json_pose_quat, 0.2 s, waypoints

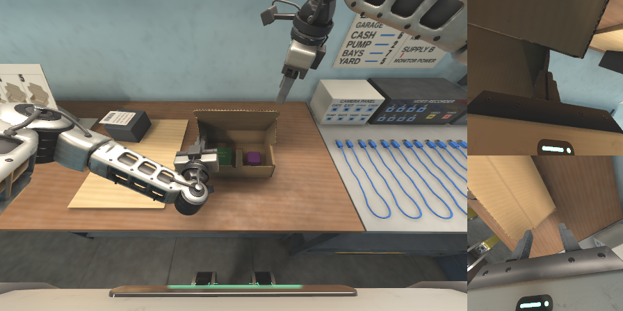R 498 -127 276, 14 11 -98, 94 -31 10, 52. L 465 101 128, 99 4 -16, -5 100 -5, 2. Base. Head 0 52. Camera 115 0 496, 62 0 -79, 0 -100 0
{"right": {"position": [0.498, -0.127, 0.276], "rotation": [0.004, -0.805, -0.586, -0.089], "gripper": 0.052}, "left": {"position": [0.465, 0.101, 0.128], "rotation": [0.646, -0.035, 0.762, -0.003], "gripper": 0.002}, "base": [0.000, 0.000, 0.000], "head": [-0.002, 0.906]}

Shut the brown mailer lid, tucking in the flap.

{"right": {"position": [0.505, -0.096, 0.280], "rotation": [0.002, -0.774, -0.631, -0.057], "gripper": 0.054}, "left": {"position": [0.464, 0.101, 0.128], "rotation": [0.644, -0.037, 0.764, -0.002], "gripper": 0.000}}
